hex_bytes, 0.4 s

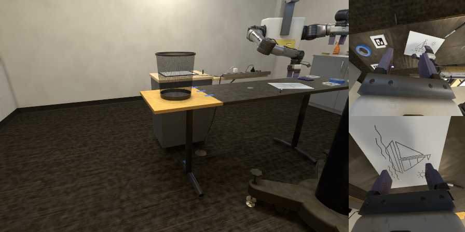R 968 297 1579, -1 100 0, -4 0 -100, 80. L 1134 33 1433, 0 100 0, -100 0 -1, 60. Base. Camera 1111, 0 37 93, 100 1 0

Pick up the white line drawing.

8027FC88A8008008002718008008008008008005CA800800800
